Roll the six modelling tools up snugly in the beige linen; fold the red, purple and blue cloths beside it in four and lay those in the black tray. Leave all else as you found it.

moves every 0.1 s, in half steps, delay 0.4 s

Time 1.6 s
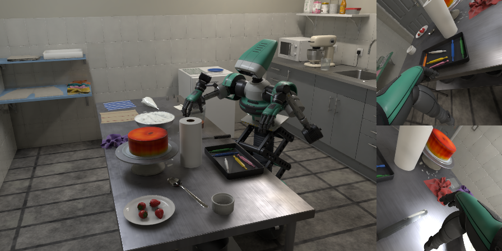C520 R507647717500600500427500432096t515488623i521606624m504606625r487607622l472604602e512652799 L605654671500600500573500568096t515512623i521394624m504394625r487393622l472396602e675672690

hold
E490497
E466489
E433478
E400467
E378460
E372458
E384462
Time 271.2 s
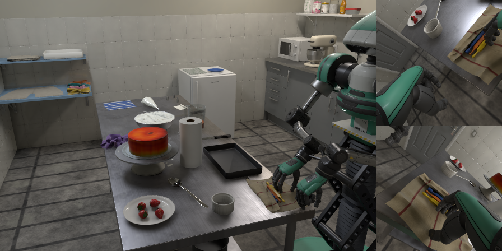C520 R601682556489599496406488468043t515514624i521572625m503574625r487572621l472574609e639636652 L607668505521598498598479496017t515475624i515431625m506456574r490460566l479461560e703629503

hold
hold
Rt501501500
R499504502499500502500
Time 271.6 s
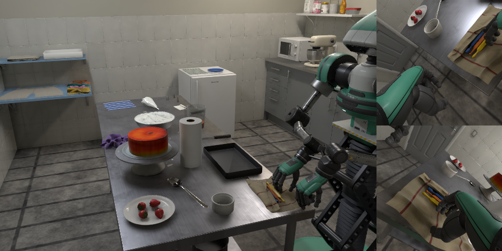C520 R601682557489599496406488468035t514522624i521572625m504572625r487572621l472574609e639637652 L607668505521598498598479496017t515475624i515431625m506456574r490460566l479461560e703629503

R499498504
R499488502499498504500t501499500
R500478500498496508500
R502470501497494510500t500498500
R502470501498494508500
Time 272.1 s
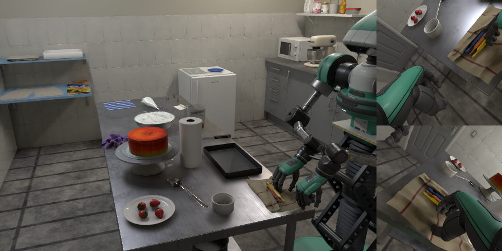C520 R601682557488599496406487468033t515524624i521572625m504572625r487572621l472574609e639637653 L607668505521598498598479496017t515475624i515431625m506456574r490460566l479461560e703629503

R502474501498494506500
R500480500498496506500
R500488500
R500494500
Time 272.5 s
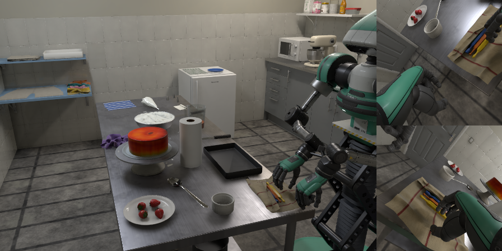C520 R601676557482598493409481464035t515522624i521572625m504572625r487572621l472574609e638636655 L607668505521598498598479496017t515475624i515431625m506456574r490460566l479461560e703629503

hold
hold
hold
B493504502
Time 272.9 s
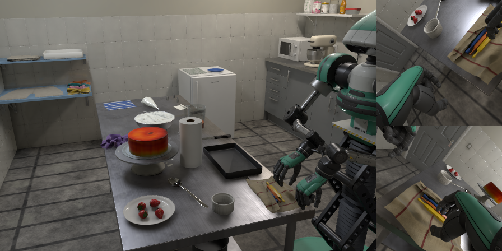C520 R601674557480598493409479463035t515522624i521572625m504572625r487572621l472574609e637636656 L607668505521598498598479496017t515475624i515431625m506456574r490460566l479461560e703629503

B483510505
B473515508
B468517510
B469517510
B477513508
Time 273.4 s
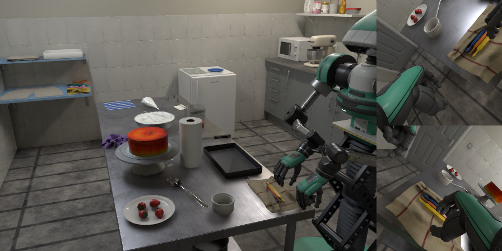C520 R603675556481598492409480463035t515522624i521572625m504572625r487572621l472574609e641636654 L610669504522598498598478496017t515475624i515431625m506456574r490460566l479461560e707629502

B488506504
hold
hold
hold
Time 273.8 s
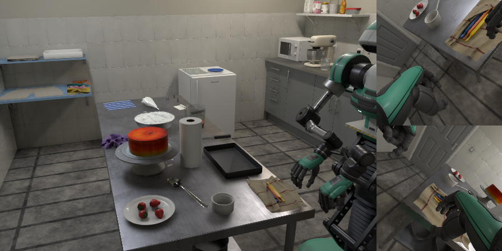C520 R621673550480598492411478460035t515522624i521572625m504572625r487572621l472574609e653636650 L629667498520598499598480499017t515475624i515431625m506456574r490460566l479461560e724629500

hold
hold
hold
hold
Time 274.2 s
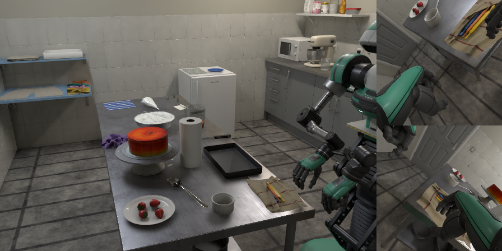C520 R620675550481598492411479460035t515522624i521572625m504572625r487572621l472574609e653636650 L627668498521598499598479499017t515475624i515431625m506456574r490460566l479461560e724629500

hold
Lt500501501i500498501
Lt500508502i500491502m500501509r500501504
Lt500520502i502480502m498488533r499501521l502504510
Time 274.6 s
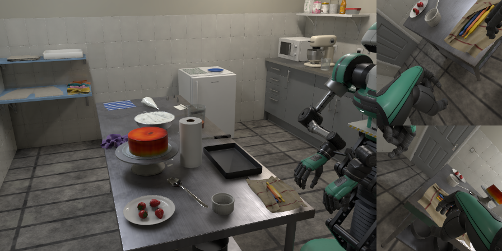C520 R621674550481598492411479460035t515522624i521572625m504572625r487572621l472574609e654636650 L629668498521598499598479499017t515475624i515431625m506456574r490460566l479461560e725629500

Lt500530499i501472499m497459547r497478548l499493535
Lt500527497i505475497m498446538r497447551l495462547
Lt500518497i505484497m500455517r498435531l491438532
Lm501477502r500460508
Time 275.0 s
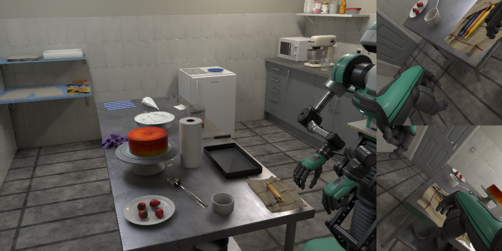C520 R621674550481598492411479460035t515522624i521572625m504572625r487572621l472574609e654636650 L628668498521598499598479499030t515484626i515421627m506457587r490462573l479462562e725629500

Lm500487500r501482498l498473495
Lr500492498l500488495
Ll500492496
R499500502t500494500i500505500m500505500r500506500l500506500 L499500502t500496501i500508501m500508500r500504499l501504502
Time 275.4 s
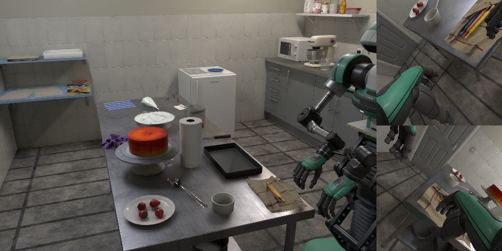C520 R621674550481598492411479460035t515522624i521572625m504572625r487572621l472574609e654636650 L628668498521598499598479499096t515512623i521394624m504400625r488400623l472405607e725629500

R497500508499500502500t500489500i500511500m500511500r500511500l500511500 L499502508501500504500t500490501i500513501m500512500r500512500l501510505
R495500515499498504500t500488500i500511500m500511500r500511500l501509500 L498502516499498508500t500486501i500514501m500512500r500512500
R494502523498498506500r500507500 L500504525499498515500t500487500i500512500m500512500r500512500l500510503
R491502531495498507500l500503500 L496506535500498519500t500488500i500505500m500510500r500511500l500503501
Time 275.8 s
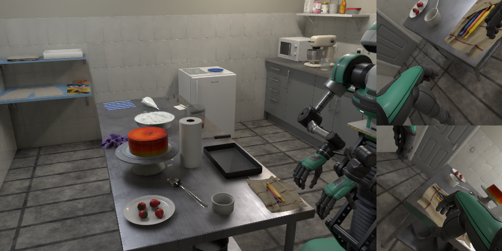C520 R621674550481598492411479460037t515521624i521573625m504573625r487573621l472575609e654636650 L628668498521598499598479499096t515511623i521397625m504396625r488395622l472398604e725629500

R489502538495498509500t500499500 L495508545500496523500t500495500i500504500m500505500r500505500l500504501
R485502542495496509500l500502500 L495510551500496525500t500497500i500501500r500503500
R482504545494496511500 L497510552499496527500t500491500i500505500m500502500
R483504547494498511500 L495510551499496527500t500499500i500499500m500501500
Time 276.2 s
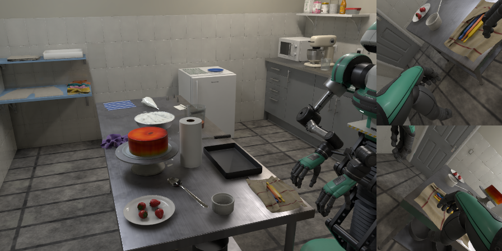C520 R619675554477597490412475460059t515509624i521584625m504584625r487584621l473585609e654636655 L627669503511599499599489500067t515495624i521413626m504412625r488412622l473411609e729631501

R485504548494498511500e500488553 L495510551499496527500t500493500i500503500m500503500r500501500
R486504546494498511500 L494510553499496527500t500503500i500500499m500501500
R487504544496496511500 L494510553499496527500i500501500
R489504545497496509500 L494514553499496527500
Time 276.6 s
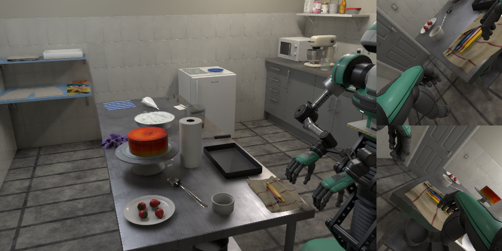C520 R615675563470594485415467459060t515509624i521584625m504584625r487585621l473587609e654635667 L626671513492600498600508503057t515488624i521416626m504415625r488414622l473413609e737636507

R487504544494498511500 L495514551499496527500
R485508542494498511500 L496516547499496527500
R486512535494496511500 L496520541499496527500
R487518531494496511500 L494526536498498525500
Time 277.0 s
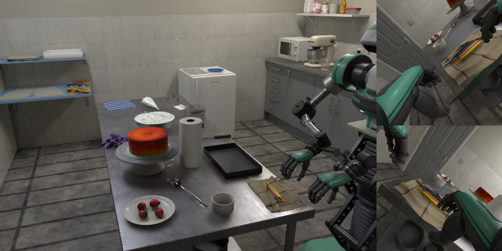C520 R612676574463591481419458458060t515509624i521584625m504584625r487585621l473587609e655633678 L623674526471596497595529507059t515490624i521416626m504416625r488415622l473413609e744641516

R489524526493498513500e509494522 L492530529498498523500
R491526520493498513500e509498516 L490530524500498519500
R492524516494498511500 L492528518498498516500
R493520513495498507500 L493522514498498512500
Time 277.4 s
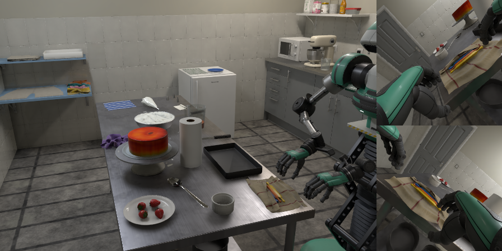C520 R609678580457587477423451458060t515509624i521584625m504584625r487585621l473587609e658631686 L622677533455589496589545508060t515491624i521416626m504416625r488415622l473413609e749646529

R495514509 L496516511499498508500
R498510506499500504500 L495508507500500506500
R499504502
hold
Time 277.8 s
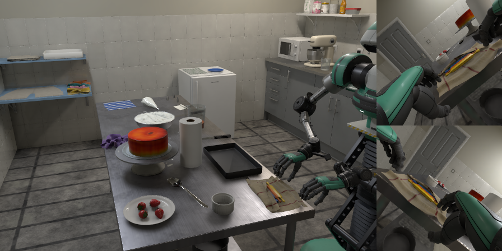C520 R607683584451583472428444459060t515509624i521584625m504584625r487585621l473587609e659631688 L619683538445583494583556509060t515491624i521416626m504416625r488415622l473413609e750648540

L500500500
hold
R498502499 L500504500
R496508499 L500510500
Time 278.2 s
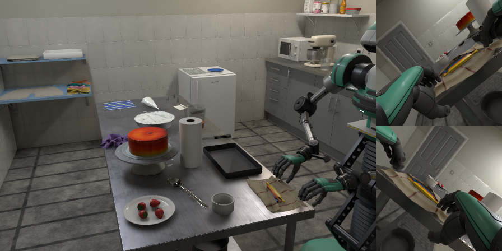C520 R607684584450582472429442459060t515509624i521584625m504584625r487585621l473587609e660631688 L619684538443582494581557509060t515491624i521416626m504416625r488415622l473413609e750649542

R496512499 L498516499
R498512499 L496518499
R498512499 L496518499
R498512499 L499514497
R500508500 L501510498
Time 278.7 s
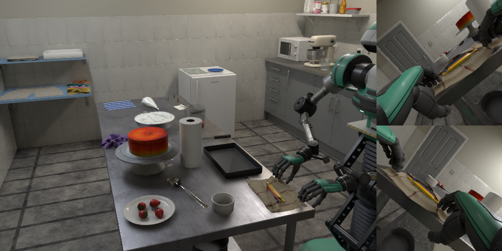C520 R606686584450582472429442460060t515509624i521584625m504584625r487585621l473587609e660632688 L619686538443582494581557509060t515491624i521416626m504416625r488415622l473413609e749649542

hold
hold
hold
hold
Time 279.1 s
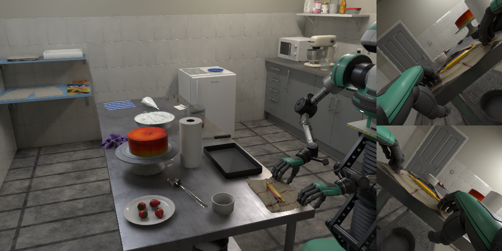C520 R606688584450582472429442460060t515509624i521584625m504584625r487585621l473587609e661632687 L618689538443582494581557509060t515491624i521416626m504416625r488415622l473413609e749649543

hold
R500504500 L500502500
R500506500 L500504500
R500506500 L500506500
hold
R500502500
R500504500 L502504501
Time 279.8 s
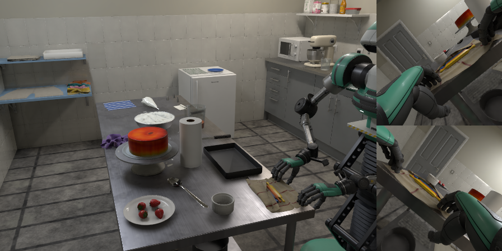C520 R606689584450582472429442460060t515509624i521584625m504584625r487585621l473587609e661633687 L618689538443582494581558509060t515491624i521416626m504416625r488415622l473413609e748649543

R502504501 L504504501
R506504502 L508504503
R508504503 L509504503
R509504503 L511504504m500503500
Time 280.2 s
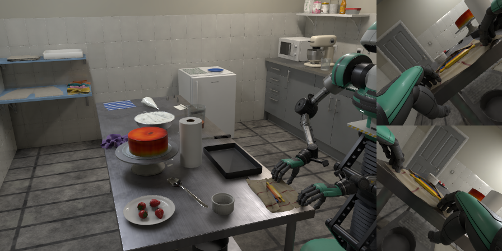C520 R606689584450582472429442460060t515509624i521584625m504584625r487585621l473587609e661633686 L618690538442581494581558509061t515491624i521415626m504415625r488415622l473413609e749649543

R509502503 L513504505i500502499
R509502503 L515504505
R509504505i500498500 L515504505m500504499
R511504506i500497500 L515504505
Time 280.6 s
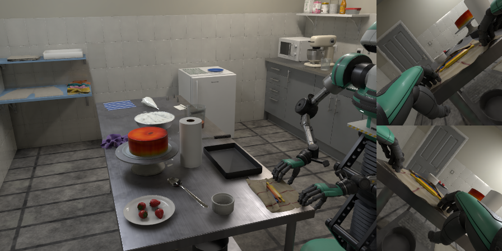C520 R607689585449581472429442460061t515509624i521586625m504586625r487585621l473587609e662633687 L620690539442581494581558509061t515491624i521415626m504414625r488415622l473413609e750649544

R511502504m499498500 L515504505
R511502504m499497500 L513504505i500501501
R509504503 L511504504
R508504503i501497500 L509504503m501504500
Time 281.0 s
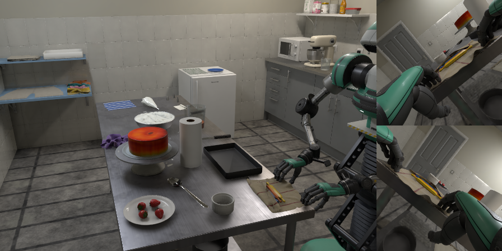C520 R609689585449581472429442460062t515509624i521586625m504586625r487585621l473587609e663633688 L623690540442581494581558509060t515491624i521416625m504415625r488415622l473413609e753648545

L508504503
hold
Ri500497500m501497500 Li500502500
Lm500504500
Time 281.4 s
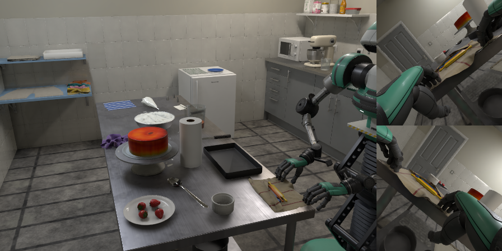C520 R611689586449581472429442460061t515509624i521585625m503585625r487585621l473587609e663633689 L625690540442581494581558509061t515491624i521415626m504415625r488415622l473413609e755648546

Rm501497501
R504504501i499496501 L502504501m499504501
R506504502 L506504502i500502500
R506504502m500496500 L508504503
R506502502 L506502502
R504498501i500496499m500496499 L504496501m500505499
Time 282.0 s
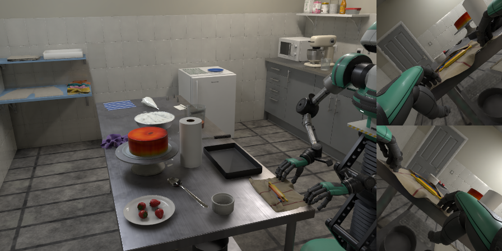C520 R612689586449581472429442460061t515509624i521584625m504585626r487585621l473587609e664633689 L626689541442581494581558509060t515491624i521416626m504415625r488415622l473413609e756647546

R502490501 L502488501
R500484500 L500484500i500499500
R498482499i500503500m500501500 L498482499m500498500
R498488499m500503500 L498488499m500496500
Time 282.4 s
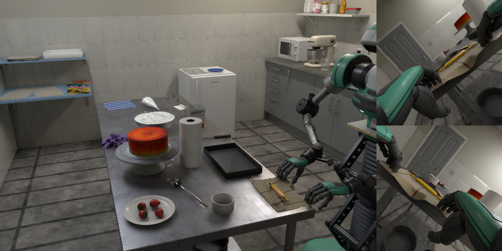C520 R613689586449581472429442460059t515509624i521582626m504583626r487585621l473587609e664633689 L627689541443582494581558509059t515491624i521417626m504417626r488415622l473413609e757647547

Ri500503500 Li500499500
hold
hold
hold
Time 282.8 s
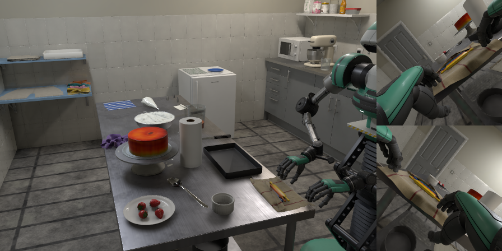C520 R613686586450582472429442459059t515509624i521583625m504582625r487585621l473587609e663632690 L627686541443582494581557509059t515491624i521416626m504418625r488415622l473413609e757647545

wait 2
R500500500496500505500t500505500i500495500m500495500r500495500l500495500 L500500500498498506500t500495500i500505500m500505500r500505500l500504500
R498502499494502511500 L497502501498498512500
R496504499490502518500t500505500i500495500m500495500r500495500l500496500 L495504502497498520500t500495500i500505500m500505500r500505500l500504500
R496506499488502523500i500499500m500499500r500497500l500497500 L494504500497496527500t500499500i500501500m501500500r500503500l500504500
R497508497487504525500t501511499i500495500m500497500 L495504502496496530500t500494500i500504500m500502500
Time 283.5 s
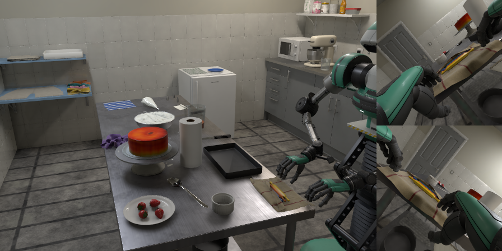C520 R612686586449581471430441460058t515510624i521583625m504583625r487584622l473586609e664632690 L627686541442581493581559509058t515490624i521417626m504417625r488416622l473414610e757647547

R495508496487504525500t500501500i500499500m500499500 L495504502496496530500t500499500i500502500l500501500
R495506496487502525500t500508499i500495499m500496499 L491506501495496526500t500496500i500503500m500502500r500501500l500501500
R492506497488502521500t499496500i500501500m499500500 L490504499497496522500t500501500i500499500e477506517
R489504496490502516500m500501500 L488502498498498518500i500499500e478506503
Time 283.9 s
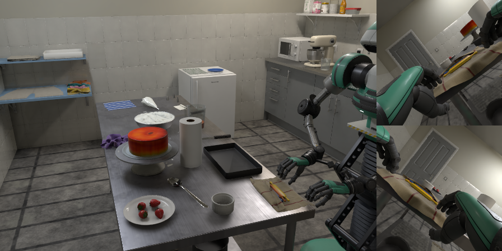C520 R611687586437570466439428467047t515517624i521578625m504579625r487578622l473580609e667636687 L625686541429569490569572509049t515485625i521421626m504421625r488421622l473420610e756647556

R484500492494502511500m500501501 L485502495500498513500i500499500e480506497
R481500493497502509500 L483500494499498508500e479504495
R483502494495502507500 L485500495497498508500e481504493
R487502495496502505500 L489498496498498506500e486504493
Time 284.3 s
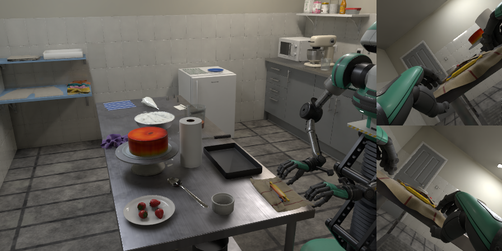C520 R609688585427556462450417474044t515518624i521577625m504577625r487578622l473580609e668639683 L623687541418556487556583508046t515483625i521423626m504422625r488422622l473421609e752648561

R491502495499502504500 L492500497501498504500e490504492
Le494502494
L498500499499500502500
hold
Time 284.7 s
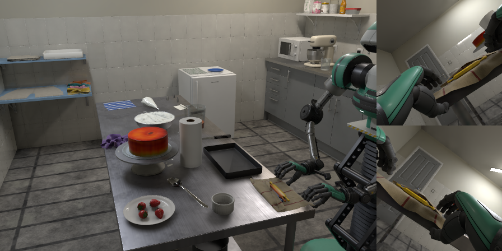C520 R605688584423551461454414477046t515516624i521577625m504577626r487578622l473580609e667640679 L619686540415551485550586508046t515484625i521423626m504423625r488422622l473421609e748649560

hold
R500492500 L500492500
R500482500 L500486500
R500480500 L500482500
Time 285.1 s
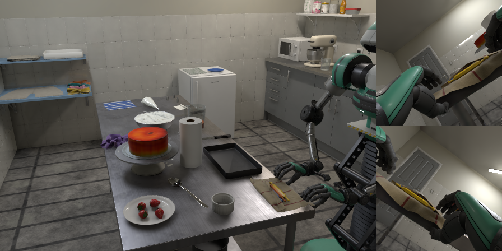C520 R605688583422550462455414478046t515516624i521577625m504577626r487578622l473580609e667640678 L619687539415550485549587508046t515484625i521423626m504423625r488422622l473421609e747649559

R502482501499500502500 L502484501501502498500
R504484501 L504486501
R506486502 L504488501
R506492502 L502492501
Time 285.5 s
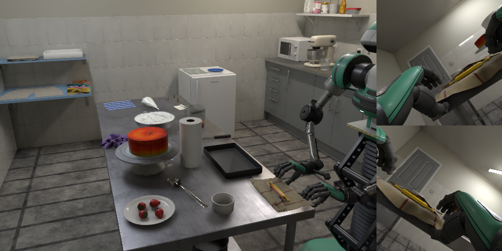C520 R605685583423551462455414478046t515516624i521577625m504577626r487578622l473580609e667639679 L619684539415550485549587508046t515484625i521423626m504423625r488422622l473421609e748649559

L502496501
hold
hold
R505504504t500503500i500498500m500496499r500497500l500498500 L504506499t500497500i500503500m500503500r500503500l500501500
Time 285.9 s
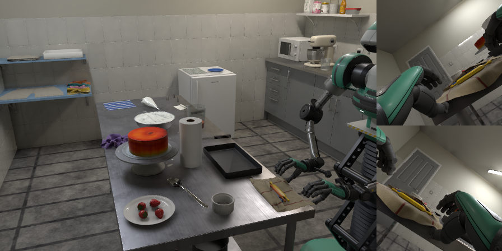C520 R606682583422550462455413478046t515516624i521577625m504577626r487578622l473580609e667639681 L619682540415551486550586508046t515484625i521423626m504423625r488422622l473421609e750649559

R510510508t500505500i500495500m500494499r500495500l500496500 L511514500499500502500t500495500i500505500m500505500r500505500l500504500
R511516510r500495500l500496500 L513518498t500495500i500505500r500505500
R510516508t500504500i500495500m500496500r500495500l500496500 L513516498t500495500i500506500m500505500r500505500l500504500
R507510505t500503500i500495500m500496500r500495500l500495500 L509510499502498501500t500496500i500506500m500505500r500505500l500504500
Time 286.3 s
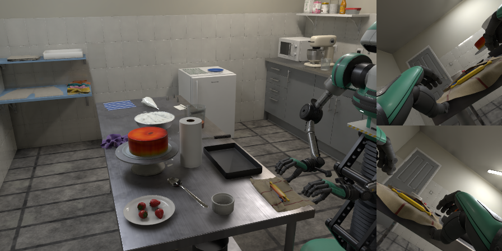C520 R606683584422550462456413478045t515517624i521577625m504576626r487577622l473579609e667639681 L620682540415551486550586508045t515483625i521423626m504423625r488423622l473421609e750649559

Rt500503500i500495500m500496500r500495500 Lt500496500i500506500m500505500r500505500l500504500
Rt500503500i500495500m500496500r500495500l500495500 L500500500500500500500t500495500i500506500m500505500r500505500l500504500
Rt500503500i500495500m500496500r500495500l500495500 Lt500495500i500506500m500505500r500505500l500504500
Rt500503500i500495500m500496500r500495500l500495500 Lt500495500i500506500m500505500r500505500l500505500
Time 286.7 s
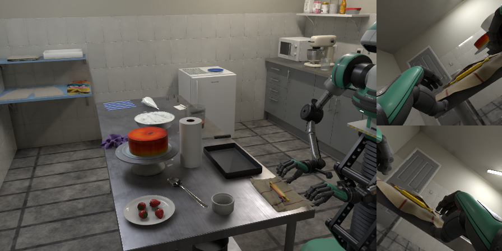C520 R608686585422550462456413478033t515522624i521570625m504570625r487571622l472574609e668639681 L622685539415550485549587509032t515477625i521431626m504430625r488429622l472426609e751649559

Rt500504500i500495500m500496500r500495500l500495500 Lt500495500i500506500m500505500r500505500l500505500
Ri500495500m500496500r500495500l500495500 Lt500495500i500506500m500505500r500505500l500506500
Rt500504500i500495500m500496500r500495500l500495500 Lt499495500i500506500m500505500r500505500l500506500
Rt500504500i500495500m500496500r500495500l500494500 Lt499495500i500506500m500505500r500505500l500506500
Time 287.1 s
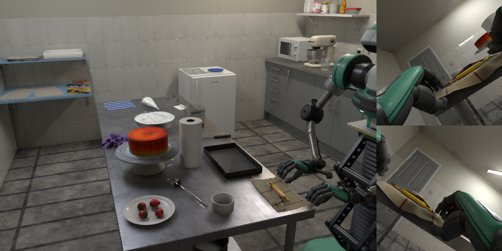C520 R608686585422550462456413478023t515525624i521563625m504564625r487564622l472567609e668639681 L622685539415550485549587509018t515471625i521439626m504437625r488437622l472432610e751649559

Rt500504500i500495500m500496500r500495500l500494500 Lt500495500i500507500m500505500r500505500l500506500
Rt500504500i500495500m500496500r500495500l500494500 Lt500494500i500507499m500505500r500505500l500506500
Rt500504500i500495500m500496500r500495500l500494500 Lt500494500i500506499m500505500r500505500l500506500
Rt500504500i500494499m500496500r500495500l501494500 Lt500494500m500505500r500506500l501506500
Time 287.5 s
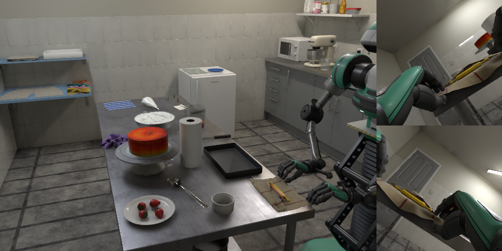C520 R608686585422550462456413478014t515529624i521558625m504560625r487558622l472561609e668639681 L622685539415550485549587509007t515466625i521445626m504442625r488442622l472439610e751649559

Rt500504500i500494499m500496500r500495500l501494500 Lt500492499i500504499m500505500r500506500l501506500
Rt500504500i500495499m500495500r500495500 Lt500492499m500505500
Rt500505500m500495500 Lt501492498m500502499l500503499
Rt500505500m500495500 Lt502479492i498511496m500505497
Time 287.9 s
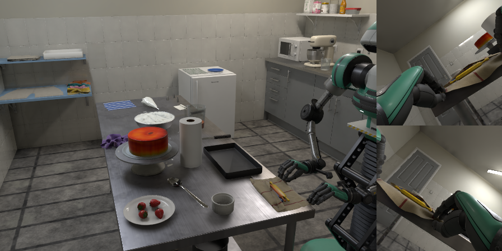C520 R608686585422550462456413478004t515534624i521552625m504555625r487552622l472553610e668639681 L622685539415550485549587509000t515462625i521450626m504448626r488448622l472446610e751649559

Rt500506500m500496500 Lt504467485i497517492m501509495
Rt500506500 Lt505462480i497521490m501511494
Rt500507500 Lt505462481
Rt501508499
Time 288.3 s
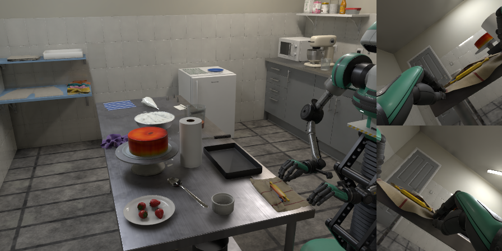C520 R608686585422550462456413478000t515538625i521549625m504549625r487547622l473549609e668639681 L622685539415550485549587509000t515460626i521450626m504450626r488453622l473451609e751649559

Rt501510496i500495498m500497498 Lt505465482i497520490
Rt503525490i499487494m501493496 Lt505464481i497521490
Rt504535483i497481490m501490494
Rt505536482i496480490
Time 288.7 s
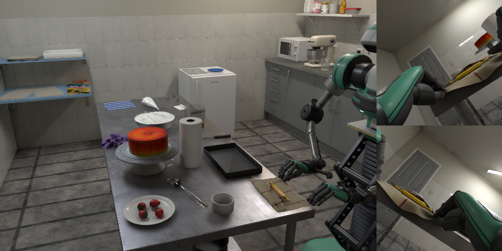C520 R608686585422550462456413478000t514540626i521550625m504548626r487547622l473549609e668639681 L622685539415550485549587509000t515458625i522450626m503451626r488453622l472451609e751649559

Ri494483492
Ri495481490
Ri496478489m498489494
hold
